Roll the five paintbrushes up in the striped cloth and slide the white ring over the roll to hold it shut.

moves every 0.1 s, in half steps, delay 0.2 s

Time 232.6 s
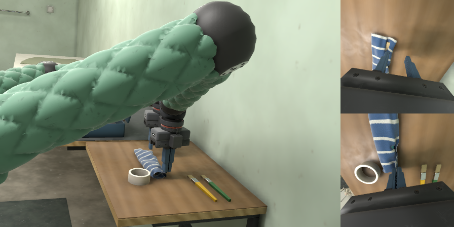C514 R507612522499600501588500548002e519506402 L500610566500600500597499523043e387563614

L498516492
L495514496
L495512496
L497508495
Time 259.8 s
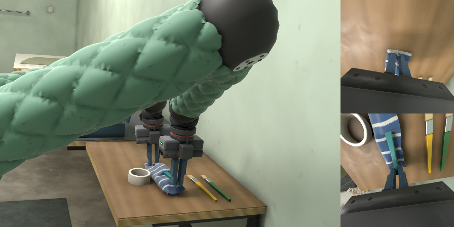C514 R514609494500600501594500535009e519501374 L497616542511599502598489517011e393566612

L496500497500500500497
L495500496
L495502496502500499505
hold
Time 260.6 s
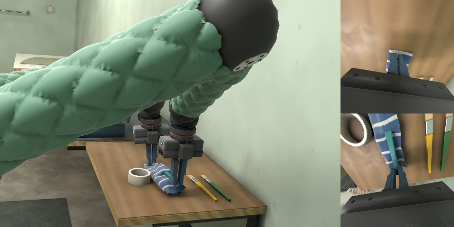C514 R514609494500600501594500535009e519501374 L496616542512599502598488517004e392566612

L496502497
L498502497
hold
L501502497500500500505
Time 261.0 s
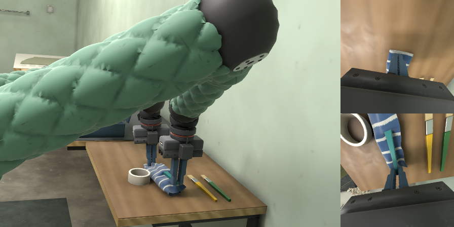C514 R514609494500600501594500535009e519501374 L496616542511599503598489517002e392566612

Le473504508
hold
hold
hold
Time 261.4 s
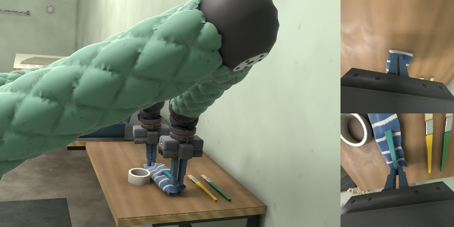C514 R514609494500600501594500535009e519501374 L496616542511599502598489517002e392566612

hold
hold
hold
hold
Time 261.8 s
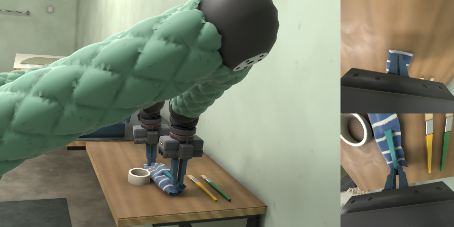C514 R514609494500600501594500535009e519501374 L496616542511599502598489517002e392565612

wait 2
R501500497500500500505
L500498496
L499496498
L499494498
L498492501
R500502496 L497494504
L496496509
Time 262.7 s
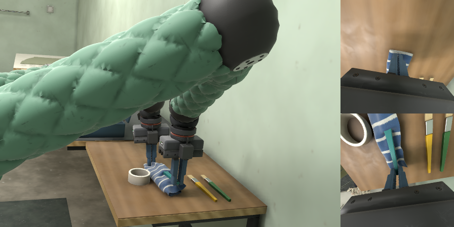C514 R514609494500600501594500535008e519501374 L495616542511599502598489517002e392565612

R501504497 L494498510
R501504497 L495498512
R500504496 L495500512
L496500514
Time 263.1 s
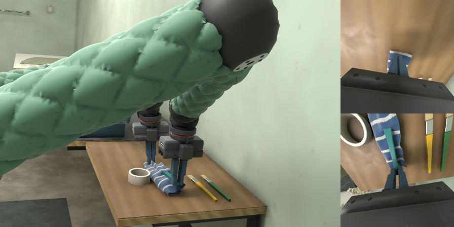C514 R514609494500600501594500535008e519501374 L495615544511599502598489517002e390565613

R500502496 L495498512500500500500
L495498512
R500504496 L495500512
L496500514
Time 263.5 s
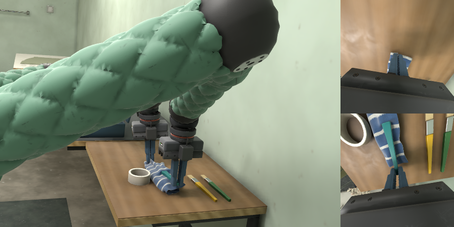C514 R514609494500600501594500535008e519502374 L494614547511599502598489517002e387565614

L496500514
R502502495 L494500515
R502504495 L493498513
L495498512
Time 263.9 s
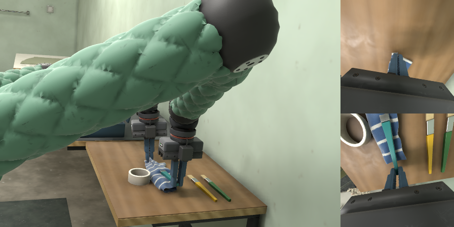C514 R514610494500600501594500535008e519502374 L493614550511599502598489517002e385565614

R500504496 L497498511
L497498511
L495500507
R501502497 L496500505
